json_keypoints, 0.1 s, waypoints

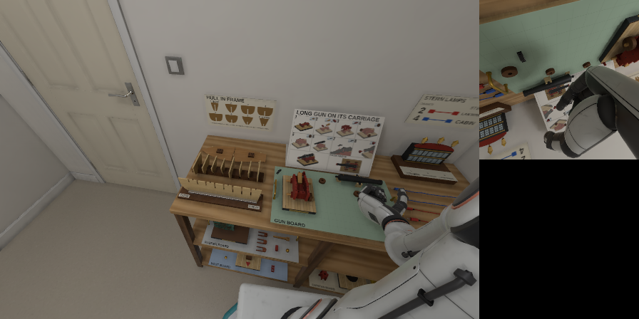R 527 -331 947, 78 -62 5, 48 55 -68, 30, tips 21 31 177, 21 102 178, 9 62 105, -14 57 94, -31 56 85. Base. Camera 22 166 1538, 71 9 -69, 13 -99 0
{"arm": {"points": [433.1, -256.3, 940.2, 515.2, -344.2, 963.8, 539.2, -316.8, 929.8], "thumb": [21.3, 31.1, 176.7], "index": [21.4, 102.3, 178.2], "middle": [9.0, 62.0, 105.3], "ring": [-13.9, 57.1, 93.8], "little": [-30.5, 55.7, 84.9]}, "base": [0.0, 0.0, 0.000]}

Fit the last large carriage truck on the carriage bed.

{"arm": {"points": [447.0, -259.5, 929.1, 510.1, -364.3, 923.7, 541.1, -333.2, 902.5], "thumb": [22.0, 31.7, 176.7], "index": [21.3, 101.9, 178.1], "middle": [8.9, 61.8, 105.1], "ring": [-13.9, 57.2, 93.6], "little": [-29.9, 55.8, 83.4]}, "base": [0.5, 0.4, 0.000]}
